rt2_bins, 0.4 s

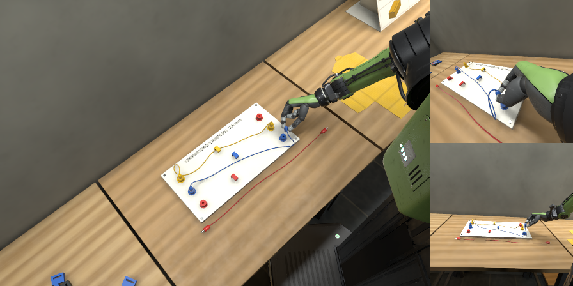R 199 -412 90, 43 59 -69, 80 -60 -1, 0, tips 15 37 124, 16 58 125, 7 45 63, -10 43 56. Base. Camera 415 230 1104, 3 -51 -86, -100 4 -6

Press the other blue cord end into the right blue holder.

0 131 127 127 133 122 124 255 128 128 128 128 128 128 128 128 128 128 128 128 128 128 128
